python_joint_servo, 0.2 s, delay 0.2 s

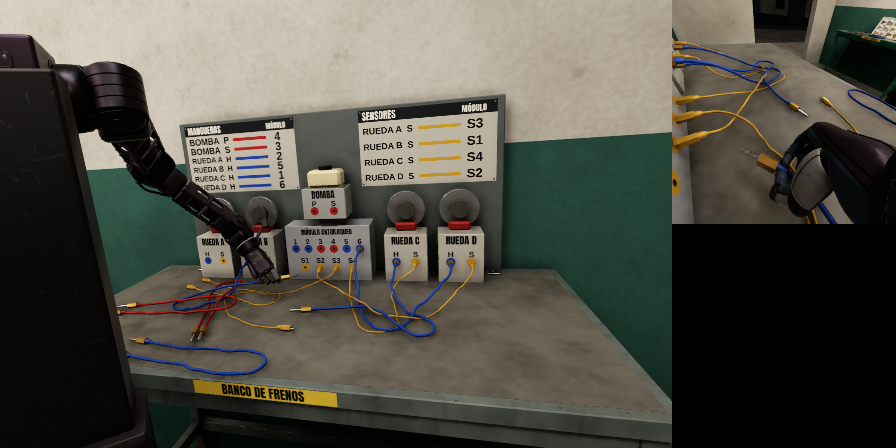R joints 70 3 134 73 43 35 -26, 310 -475 36, 13 -51 -85, -98 6 -19, 1, tips 14 29 90, 16 46 91, 5 38 53, -9 36 47, -18 35 43. Torso joints 884. Base. Camera -688 -199 423, 88 -41 -22, -44 -90 -7
arm.servo_j([1.214, 0.056, 2.331, 1.266, 0.757, 0.618, -0.457])
arm.gripper.move(0.001)
arm.move_thumb(0.014, 0.029, 0.090)
arm.move_index(0.016, 0.046, 0.091)
arm.move_middle(0.005, 0.038, 0.053)
arm.move_ring(-0.009, 0.036, 0.047)
arm.move_little(-0.018, 0.035, 0.043)
torso.move(0.884)
base.move(0.000, 0.000, 0.000)

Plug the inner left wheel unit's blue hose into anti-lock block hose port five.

arm.servo_j([1.261, 0.097, 2.377, 1.404, 0.766, 0.498, -0.588])
arm.gripper.move(0.000)
arm.move_thumb(0.015, 0.034, 0.088)
arm.move_index(0.017, 0.040, 0.088)
arm.move_middle(0.005, 0.037, 0.053)
